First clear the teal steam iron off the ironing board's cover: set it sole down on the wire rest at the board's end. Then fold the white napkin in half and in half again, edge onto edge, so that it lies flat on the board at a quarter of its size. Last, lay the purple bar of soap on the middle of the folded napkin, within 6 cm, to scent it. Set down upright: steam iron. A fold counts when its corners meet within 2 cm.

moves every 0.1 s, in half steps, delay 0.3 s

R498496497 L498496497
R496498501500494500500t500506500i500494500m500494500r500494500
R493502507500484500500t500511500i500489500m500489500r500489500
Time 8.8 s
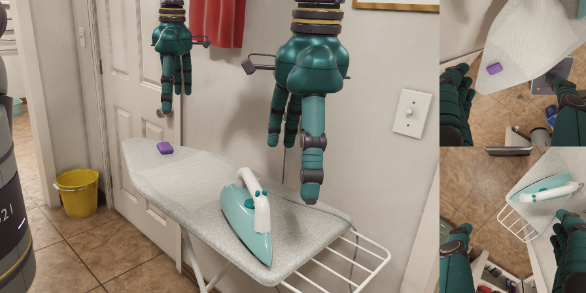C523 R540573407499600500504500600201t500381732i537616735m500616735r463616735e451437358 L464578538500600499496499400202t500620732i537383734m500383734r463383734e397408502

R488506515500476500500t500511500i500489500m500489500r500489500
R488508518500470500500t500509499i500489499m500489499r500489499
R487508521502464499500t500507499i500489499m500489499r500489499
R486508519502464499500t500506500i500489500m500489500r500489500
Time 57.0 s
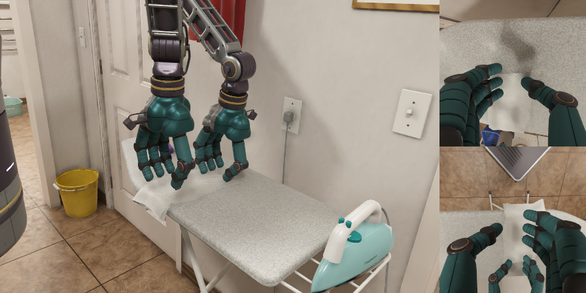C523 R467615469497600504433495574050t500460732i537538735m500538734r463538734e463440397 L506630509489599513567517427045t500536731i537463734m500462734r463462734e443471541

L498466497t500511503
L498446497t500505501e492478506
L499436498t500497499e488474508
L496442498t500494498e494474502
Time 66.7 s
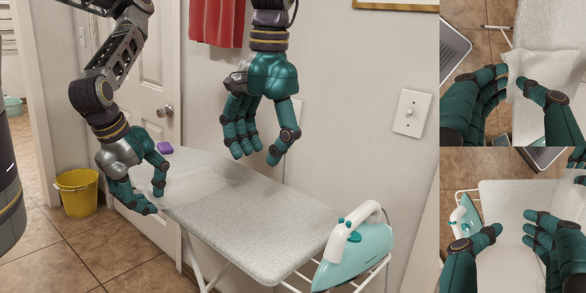C523 R526584444500600500433500574050t500460732i537538735m500538734r463538734e470438366 L455632469530591528567459562012t500522732i537481735m500481735r463480735e430509546

Lt500495500i500505500m500505500r500506500
Lt500495500i500505500m500505500r500506500
Lt500495500i500505500m500506500r500506500
Lt500494499i500505500m500507499r500506500
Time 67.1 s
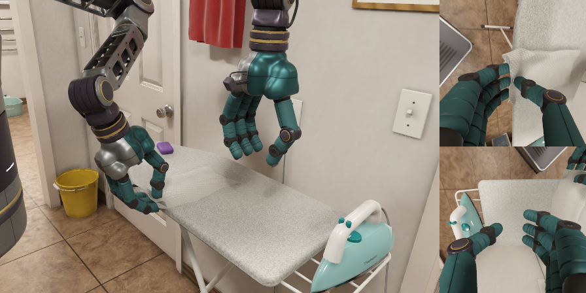C523 R526584444500600500433500574050t500460732i537538735m500538734r463538734e470438366 L455632469530591528567459562002t500517732i537486735m500486735r463485735e430509546

Lt500496498i500501499m500504498r500502499
Lt500491496i500503499m500507497r500503498
Lt500486494i500505498m500510496r500504498
Lt500485494m500511496r500505498
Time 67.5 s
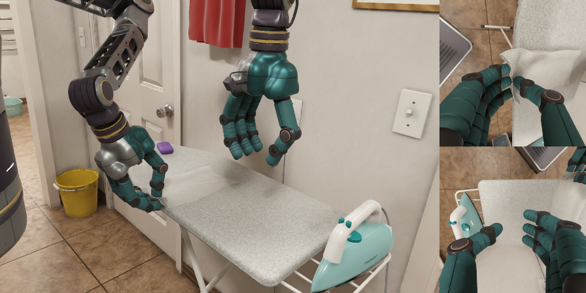C523 R526584444500600500433500574050t500460732i537538735m500538734r463538734e470438366 L455632469530591528567459562000t500515733i537492735m500487737r463493735e430509546

Lt500486494
hold
hold
hold
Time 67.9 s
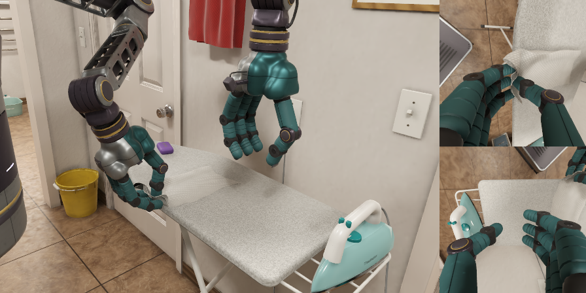C523 R526584444500600500433500574050t500460732i537538735m500538734r463538734e470438366 L455632469530591528567459562000t500514733i537496733m500486736r463498733e430509546

hold
L509478506495500506500
L520456515489498512500
L529444524484496516500
L532444526484496516500
L541446532486496515500
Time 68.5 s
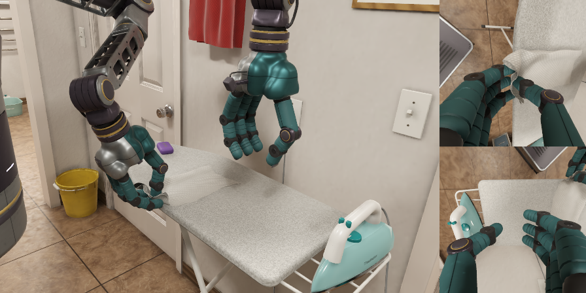C523 R526584444500600500433500574050t500460732i537538735m500538734r463538734e470438366 L456630470528593526568462563000t500513733i537497733m500486736r463499732e429502550

L549448537486496512500
Re502508503 L558454543485494510500e462420523
L564462548488492511500e467436520
L568474553486492512500e475454512
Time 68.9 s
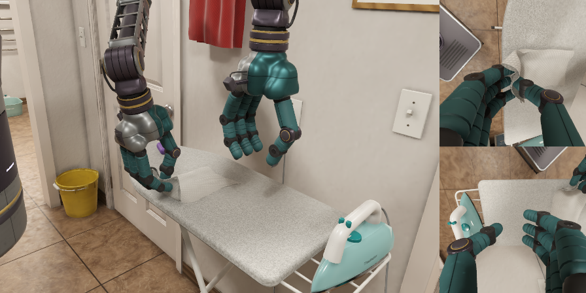C523 R526584444500600500433500574050t500460732i537538735m500538734r463538734e470438366 L464619476516597517570477568000t500513732i537497733m500485737r463499732e423480556

L570486554486492512500e481474511
L568502553482494512500e486502507
L565516550480494513500e493526504
L563526549479492515500e501548502
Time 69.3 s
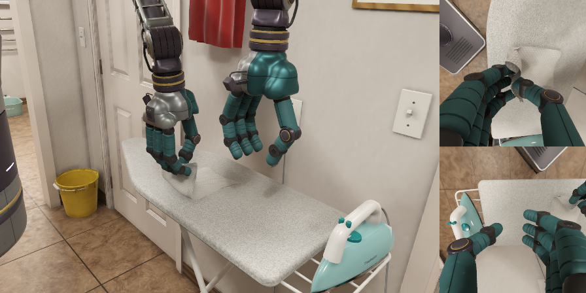C523 R526584444500600500433500574050t500460732i537538735m500538734r463538734e470438366 L477613487505600507568491573000t500513732i537497733m500485737r463499732e418469559

L559532547481492515500e511560498
L551530540485494510500e516562492
L537532530490496507500
L531528525496496501500
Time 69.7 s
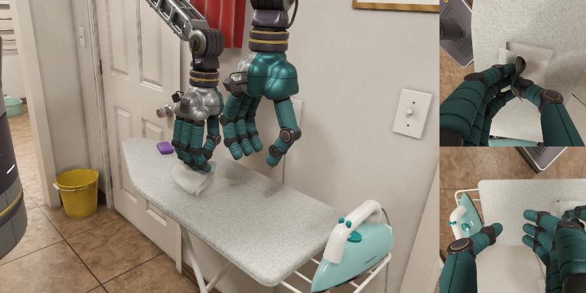C523 R526585444500600500433500574050t500460732i537538735m500538734r463538734e470438366 L489617496493600493564509576000t500513732i537497733m500485737r463499732e417474559

L525530519499496498500
L522528519502498499500
L518526516502498499500
L511514509
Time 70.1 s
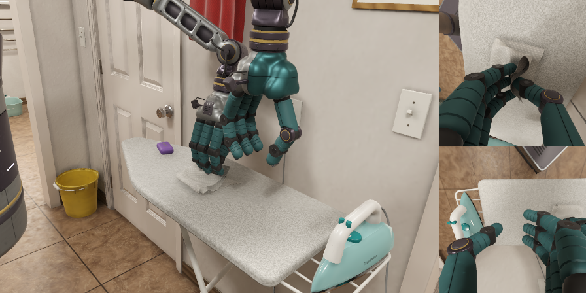C523 R526584444500600500433500574050t500460732i537538735m500538734r463538734e470437366 L499624503485597482560523576000t500513732i537497733m500485737r463499732e420486557

hold
hold
L496494498502500499500
L499496498
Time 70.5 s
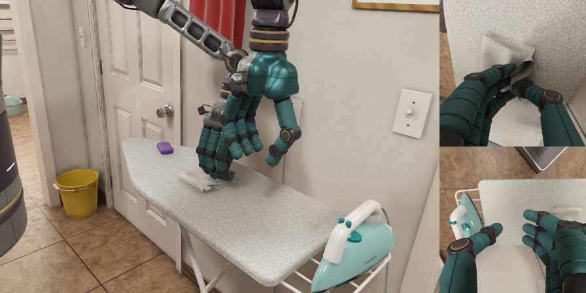C523 R526584444500600500433500574050t500460732i537538735m500538734r463538734e470437366 L503630507484597480559525577000t500513732i537497733m500485737r463499732e423492555

hold
hold
hold
hold
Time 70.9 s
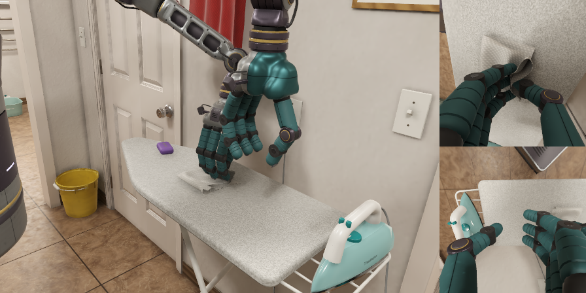C523 R526584444500600500433500574050t500460732i537538735m500538734r463538734e470438366 L503629507485597481559524577000t500513732i537497733m500485737r463499732e423491555

L501494502t500489495m500512495r500499500
L508494504t500499497i500490501m500503497r500490502
L512492507t500516499i500477502m500487498r500477502
L511492509t500520500i500469502m500486498r500473502
L510490510t500524501i500476501m500483499r500481500
